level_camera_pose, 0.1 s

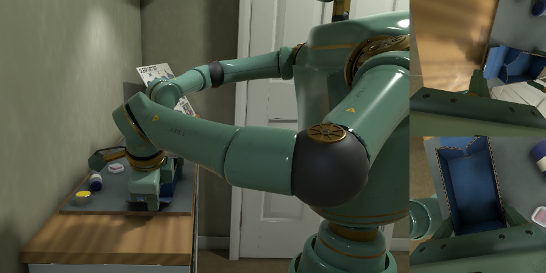R -114 322 825, -1 93 -38, -100 0 2, 95. L -98 306 605, 1 91 42, 3 -42 91, 0. Base. Camera 349, 0 26 96, 100 -1 0
R472580456499593462400500502095 L475576401501591542503458591000 B500500500

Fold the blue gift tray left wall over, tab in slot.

R471582456499593462400500502089 L475575402501591542502458591016
